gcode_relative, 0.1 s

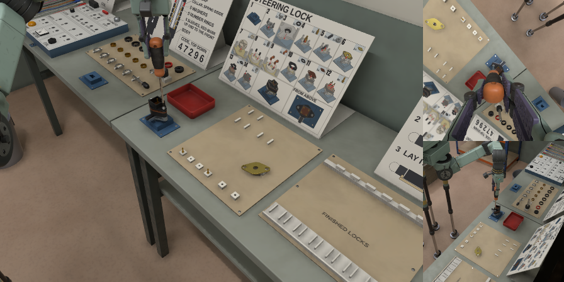R 661 -49 255, 0 0 -100, -65 76 0, 31. Base. Camera 154 -678 682, 55 49 -68, 66 -75 0

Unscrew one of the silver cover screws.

G91 G1 X-0.2 Y-0.7 Z0.2 A0.0 B0.0 C-10.7 S22.0
